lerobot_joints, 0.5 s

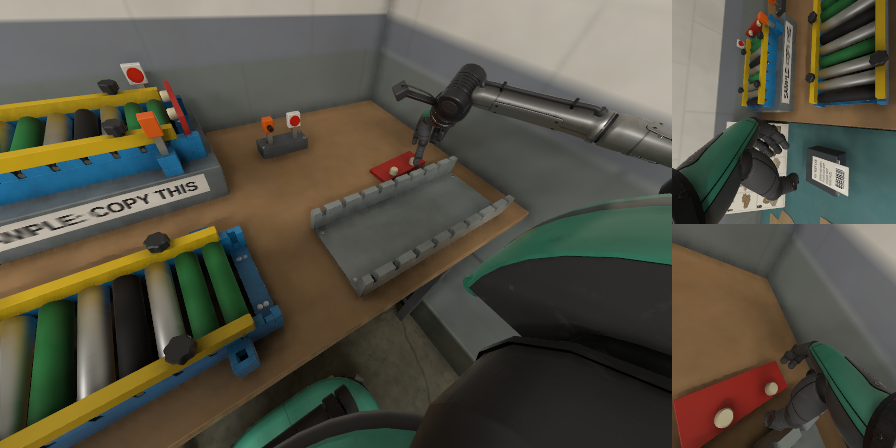R joints 59 94 -55 105 54 -66 68, 487 -545 903, 2 -4 -100, 69 -72 4, 76, tips 15 1 125, 24 92 126, 6 93 125, -10 40 66, -22 39 58. L joints 139 104 -89 122 95 -96 -33, 362 445 1097, 12 43 -90, -73 65 21, 38, tips 15 -21 124, 21 -73 125, 4 -74 125, -13 -76 122, -28 -78 109. Torso joints 205. Base. Head -32 42. Camera 144 -44 1248, 51 -39 -77, -52 -85 9
{"right_j1.pos": 58.9, "right_j2.pos": 93.8, "right_j3.pos": -54.9, "right_j4.pos": 105.3, "right_j5.pos": 54.3, "right_j6.pos": -65.9, "right_j7.pos": 68.3, "right_grip.pos": 79, "right_thumb_x.pos": 14.7, "right_thumb_y.pos": 1.1, "right_thumb_z.pos": 124.7, "right_index_x.pos": 24.1, "right_index_y.pos": 91.8, "right_index_z.pos": 125.7, "right_middle_x.pos": 5.8, "right_middle_y.pos": 92.5, "right_middle_z.pos": 125.5, "right_ring_x.pos": -9.7, "right_ring_y.pos": 40.2, "right_ring_z.pos": 65.7, "right_little_x.pos": -21.8, "right_little_y.pos": 39.4, "right_little_z.pos": 57.9, "left_j1.pos": 138.6, "left_j2.pos": 104.0, "left_j3.pos": -88.7, "left_j4.pos": 122.0, "left_j5.pos": 95.3, "left_j6.pos": -96.2, "left_j7.pos": -32.6, "left_grip.pos": 40, "left_thumb_x.pos": 15.3, "left_thumb_y.pos": -20.5, "left_thumb_z.pos": 124.0, "left_index_x.pos": 20.9, "left_index_y.pos": -73.3, "left_index_z.pos": 125.3, "left_middle_x.pos": 4.1, "left_middle_y.pos": -74.2, "left_middle_z.pos": 125.1, "left_ring_x.pos": -12.6, "left_ring_y.pos": -75.8, "left_ring_z.pos": 121.7, "left_little_x.pos": -27.7, "left_little_y.pos": -77.8, "left_little_z.pos": 109.0, "t1.pos": 205.1, "forward.pos": 0.0, "left.pos": 0.0, "turn_left.pos": 0.0, "pan.pos": -32.0, "tilt.pos": 42.0}

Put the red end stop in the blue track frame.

{"right_j1.pos": 58.7, "right_j2.pos": 96.3, "right_j3.pos": -54.9, "right_j4.pos": 104.6, "right_j5.pos": 61.6, "right_j6.pos": -57.6, "right_j7.pos": 54.3, "right_grip.pos": 79, "right_thumb_x.pos": 14.8, "right_thumb_y.pos": 1.0, "right_thumb_z.pos": 124.7, "right_index_x.pos": 24.0, "right_index_y.pos": 91.9, "right_index_z.pos": 125.6, "right_middle_x.pos": 5.8, "right_middle_y.pos": 92.8, "right_middle_z.pos": 125.5, "right_ring_x.pos": -9.7, "right_ring_y.pos": 40.2, "right_ring_z.pos": 66.2, "right_little_x.pos": -20.9, "right_little_y.pos": 39.4, "right_little_z.pos": 59.1, "left_j1.pos": 135.7, "left_j2.pos": 92.9, "left_j3.pos": -88.5, "left_j4.pos": 125.1, "left_j5.pos": 94.9, "left_j6.pos": -94.2, "left_j7.pos": -37.3, "left_grip.pos": 44, "left_thumb_x.pos": 15.3, "left_thumb_y.pos": -18.1, "left_thumb_z.pos": 123.8, "left_index_x.pos": 20.9, "left_index_y.pos": -75.4, "left_index_z.pos": 125.0, "left_middle_x.pos": 4.0, "left_middle_y.pos": -75.6, "left_middle_z.pos": 125.0, "left_ring_x.pos": -12.7, "left_ring_y.pos": -76.3, "left_ring_z.pos": 121.7, "left_little_x.pos": -27.7, "left_little_y.pos": -78.2, "left_little_z.pos": 109.2, "t1.pos": 205.1, "forward.pos": 0.0, "left.pos": 0.0, "turn_left.pos": 0.0, "pan.pos": -32.0, "tilt.pos": 42.0}
